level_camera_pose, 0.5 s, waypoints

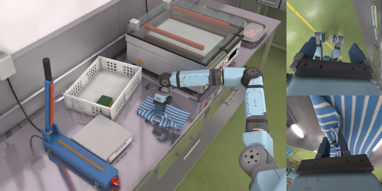R 95 1179 1216, -15 95 -26, 49 30 82, 29. L -30 1041 435, 0 100 0, -15 0 99, 94. Camera 2071, 1 66 75, 100 -1 0
R524795554485595474549530582029 L493760359500600500485500599094

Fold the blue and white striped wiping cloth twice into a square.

R524788553487597482570522568035
